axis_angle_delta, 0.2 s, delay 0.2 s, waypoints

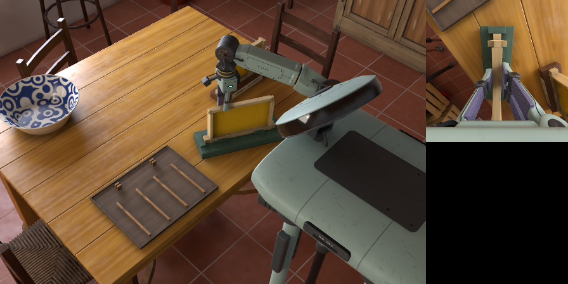R 640 -198 201, 0 0 -100, 88 -47 0, 17. Camera -221 766 1406, 47 -49 -74, -72 -70 1

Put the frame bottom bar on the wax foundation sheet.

position: 0.0 0.0 -1.0; rotation: -0.59 -0.70 0.39 0.1; gripper: 0.0
